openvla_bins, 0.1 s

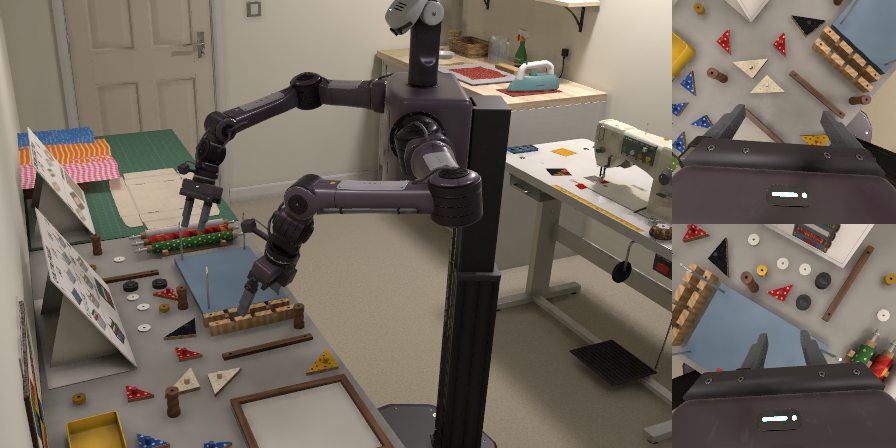R -394 3 2024, -24 97 1, -86 -22 46, 46. L -163 157 1564, -38 74 56, 51 -34 79, 110. Base. Camera 997, 1 -91 -41

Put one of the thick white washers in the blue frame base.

128 128 128 128 128 128 108 128 128 128 128 128 128 255 144 109 139
